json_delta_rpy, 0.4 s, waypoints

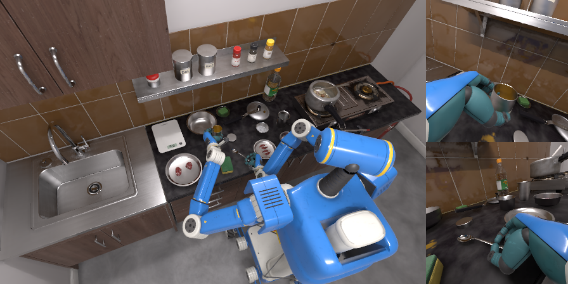R 475 92 818, 63 48 -62, 64 -77 5, 0, tips 19 35 106, 19 53 108, 6 44 65. L 568 259 1012, 54 -65 -54, -77 -64 0, 46, tips 15 -18 124, 21 -80 126, 4 -79 126. Base. Camera -156 522 2105, 52 -17 -84, -28 -96 3

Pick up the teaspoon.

{"right": {"position": {"x": -0.2, "y": 0.5, "z": 11.4}, "rotation": {"roll": -0.2, "pitch": 0.3, "yaw": 0.1}, "thumb": {"thumb_x": -0.6, "thumb_y": 4.8, "thumb_z": -1.9}, "index": {"index_x": 1.0, "index_y": -5.1, "index_z": -3.2}, "middle": {"middle_x": 0.0, "middle_y": 1.0, "middle_z": -2.7}}, "left": {"position": {"x": 0.3, "y": 0.1, "z": -0.1}, "grip": 0.34, "thumb": {"thumb_x": 2.1, "thumb_y": -32.1, "thumb_z": -9.1}, "index": {"index_x": -0.1, "index_y": 14.0, "index_z": -2.0}, "middle": {"middle_x": 1.2, "middle_y": 18.8, "middle_z": -5.8}}, "base": {"forward": -1.0, "left": 0.0, "turn_left": 0.0}}
